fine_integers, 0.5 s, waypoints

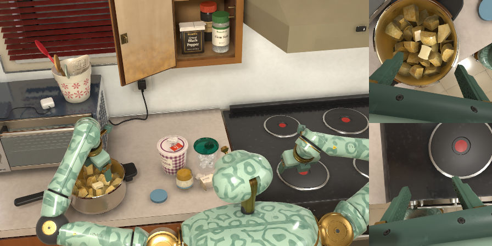R 417 -214 130, 47 6 -88, 12 -99 0, 73. L 445 438 178, 29 0 -96, -73 -65 -22, 90. Camera -713 206 1175, 81 -4 -59, -8 -100 -4
41722,-21416,13002,-30134,-1842,-7560,7309,44516,43801,17775,-27144,12596,-4030,9044

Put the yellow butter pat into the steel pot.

41720,-21429,13006,-30133,-1841,-7567,7308,41747,42308,19972,-26957,11391,-5677,11000
